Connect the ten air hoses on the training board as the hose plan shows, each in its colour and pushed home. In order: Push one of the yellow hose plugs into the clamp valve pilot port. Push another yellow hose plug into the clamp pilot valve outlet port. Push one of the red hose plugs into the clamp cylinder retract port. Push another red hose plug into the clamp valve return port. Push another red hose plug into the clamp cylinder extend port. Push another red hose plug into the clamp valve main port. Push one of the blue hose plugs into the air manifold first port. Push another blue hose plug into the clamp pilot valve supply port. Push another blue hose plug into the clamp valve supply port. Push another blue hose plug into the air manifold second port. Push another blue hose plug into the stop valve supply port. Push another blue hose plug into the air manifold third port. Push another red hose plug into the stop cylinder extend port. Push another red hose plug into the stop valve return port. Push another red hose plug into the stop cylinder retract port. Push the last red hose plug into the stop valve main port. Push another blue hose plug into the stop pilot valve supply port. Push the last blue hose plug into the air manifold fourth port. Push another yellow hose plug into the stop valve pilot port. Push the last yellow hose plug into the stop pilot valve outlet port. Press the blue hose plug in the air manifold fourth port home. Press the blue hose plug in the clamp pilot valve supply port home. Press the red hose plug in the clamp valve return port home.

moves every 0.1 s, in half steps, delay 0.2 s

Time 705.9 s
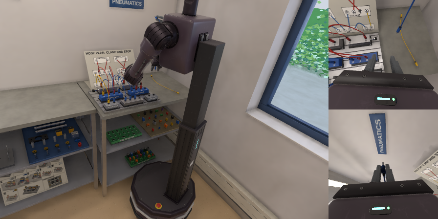C531 R491552673406486530490598514013e597611614 L499638626478581554592500538040e471613524

hold
hold
hold
hold
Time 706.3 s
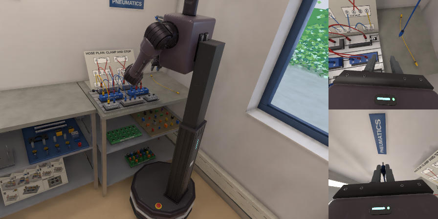C531 R491552673406486530490598514013e597611614 L499638626478581554592500538040e471613524

hold
hold
hold
hold
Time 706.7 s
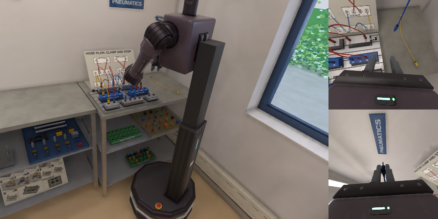C531 R491552673406486530490598514013e597611614 L499638626478581554592500538040e471613524

hold
hold
hold
hold
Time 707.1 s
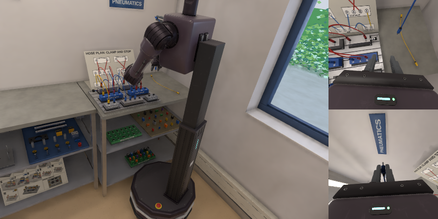C531 R491552673406486530490598514013e597611614 L499638626478581554592500538040e471613524

hold
hold
hold
hold
